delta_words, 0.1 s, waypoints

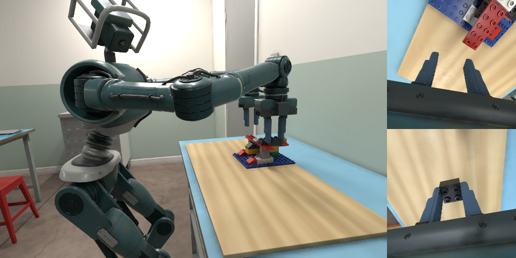R 240 175 643, 0 100 1, 99 0 16, 31. L 252 185 957, 0 100 0, -89 0 -46, 43. Base. Camera 325, -1 21 98, 100 5 0

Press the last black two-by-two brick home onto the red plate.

R right 2 up 1 away 86 tipaway 0 close 31 L right 7 up 6 away 78 ccw 12 B500500500
